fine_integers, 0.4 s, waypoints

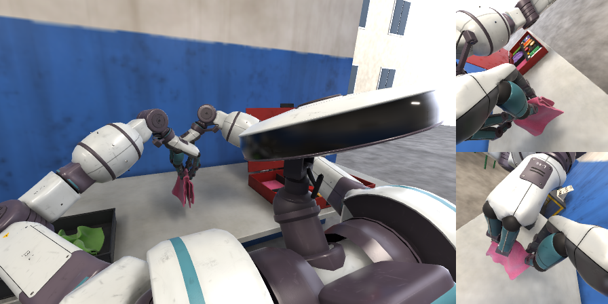R 806 50 1032, 7 1 -100, 0 100 1, 0, tips 24 41 154, 32 62 155, 6 60 154. L 723 51 1031, 19 -1 -98, 1 100 -1, 7, tips 20 -41 154, 29 -68 155, 5 -69 156. Base. Camera -70 241 1361, 87 -40 -28, -41 -91 2
80555,5003,103222,-9,30749,150,3,2408,4072,15373,3153,6182,15475,608,6048,15419,72252,5085,103133,86,29526,-206,717,1991,-4096,15369,2940,-6797,15510,538,-6908,15570,0,0,0

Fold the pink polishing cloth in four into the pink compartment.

80599,5006,103134,-39,30732,141,0,2436,7038,14292,2805,4323,14669,673,5259,14982,72208,5084,103144,65,29511,-202,59,2226,-5831,14866,2950,-5779,15150,643,-6256,15287,-2,-21,0
